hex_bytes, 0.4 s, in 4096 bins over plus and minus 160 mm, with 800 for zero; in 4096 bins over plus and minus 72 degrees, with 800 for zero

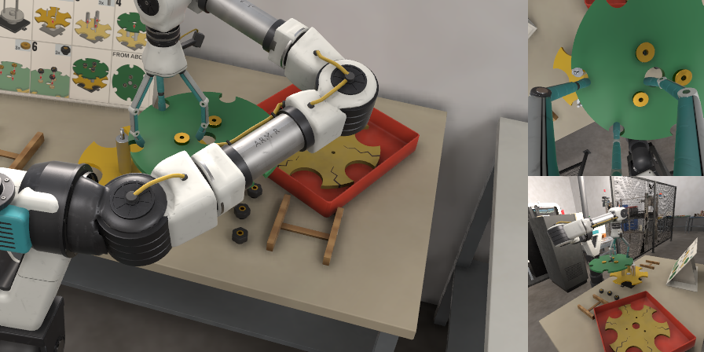R -129 915 1099, 1 100 -1, 26 -1 -97, 112, tips 0 -60 199, 56 33 199, -54 33 199. Base. Camera 1140, 5 68 73, 100 -7 0

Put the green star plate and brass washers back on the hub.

47E49780F80780580F711800800800800800800800800800800800800
